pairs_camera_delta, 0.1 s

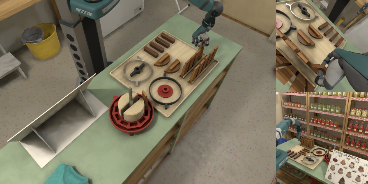R 372 -262 1240, 36 77 53, -69 -16 70, 8, tips 18 31 106, 18 62 108, 6 45 63. Base. Camera 992, 0 -56 -83

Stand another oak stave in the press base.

position x=+3 y=-11 z=-12 rotation rx=+0.3 ry=-1.2 rz=+0.8 grip=-8 thumb thumb_x=+0 thumb_y=+3 thumb_z=-1 index index_x=+1 index_y=-4 index_z=-2 middle middle_x=+0 middle_y=+0 middle_z=+0 | base forward=+0 left=+0 turn_left=+0.0
